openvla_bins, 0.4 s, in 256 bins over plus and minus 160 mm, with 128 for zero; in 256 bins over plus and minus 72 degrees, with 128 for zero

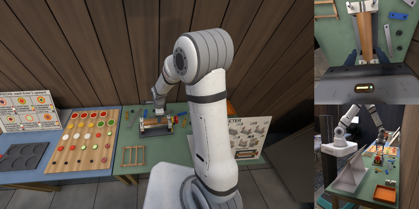R 9 81 784, 0 65 76, -11 -76 65, 60. Base. Camera 810, 0 -65 -76

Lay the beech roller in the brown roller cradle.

128 144 147 128 128 128 139 128 128 128
